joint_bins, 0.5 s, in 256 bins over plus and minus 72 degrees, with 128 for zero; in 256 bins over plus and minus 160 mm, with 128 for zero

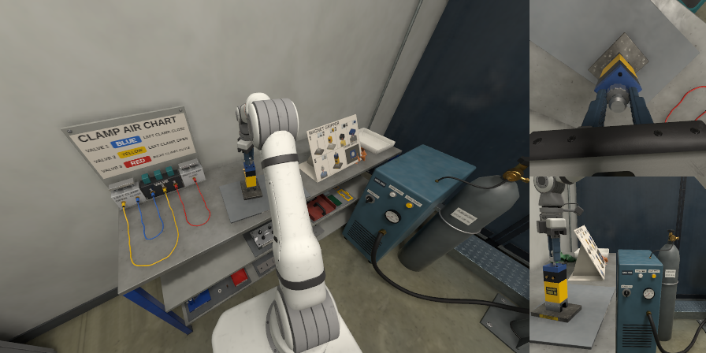R joints 8 37 78 0 66 -51, 675 -86 212, -1 0 -100, -68 73 0, 30. Torso joints 548. Camera 0 118 727, 69 -29 -66, -39 -92 0

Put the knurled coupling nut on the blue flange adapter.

128 127 129 128 128 98 1 128
